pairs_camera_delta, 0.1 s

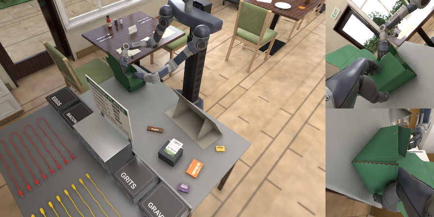R -389 -319 1917, -59 78 20, 56 57 -60, 25, tips 15 27 124, 21 67 125, 4 67 125, -13 68 122, -27 70 109. L -190 -223 1725, -39 45 80, 56 81 -18, 64, tips 15 -8 124, 21 -86 125, 4 -86 125, -13 -87 122, -27 -88 109. Base. Camera 2035, 0 -67 -75

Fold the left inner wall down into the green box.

R: position x=-1 y=+7 z=+7 rotation rx=-1.1 ry=-1.5 rz=+0.6 grip=-1 thumb thumb_x=+0 thumb_y=+0 thumb_z=+0 index index_x=+0 index_y=+0 index_z=+0 middle middle_x=+0 middle_y=+0 middle_z=+0 ring ring_x=+0 ring_y=+0 ring_z=+0 little little_x=+0 little_y=+0 little_z=+0 | L: position x=-7 y=+1 z=+11 rotation rx=+1.2 ry=-0.3 rz=+1.0 grip=+1 thumb thumb_x=+0 thumb_y=+0 thumb_z=+0 index index_x=+0 index_y=-1 index_z=+0 middle middle_x=+0 middle_y=+0 middle_z=+0 ring ring_x=+0 ring_y=+0 ring_z=+0 | base forward=+0 left=+0 turn_left=+0.0
